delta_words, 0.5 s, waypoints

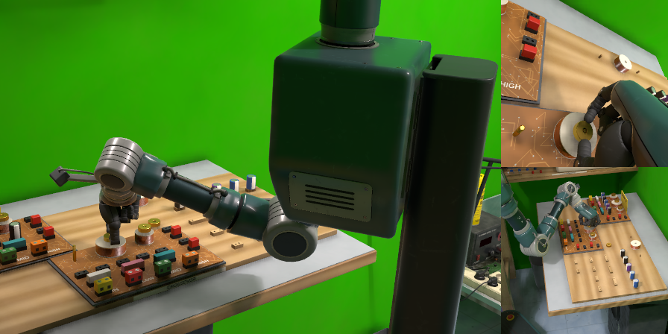R -238 660 1293, 0 100 0, -19 0 98, 11, tips 13 29 107, 18 64 109, 6 44 63, -10 41 57, -22 40 52. Base. Camera 705, 2 36 93, 100 -4 0

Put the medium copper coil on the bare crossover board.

R right 2 up 40 away 45 ccw 10 open 11t502492499i499508499m500500507r500500503l501499505 B500500500
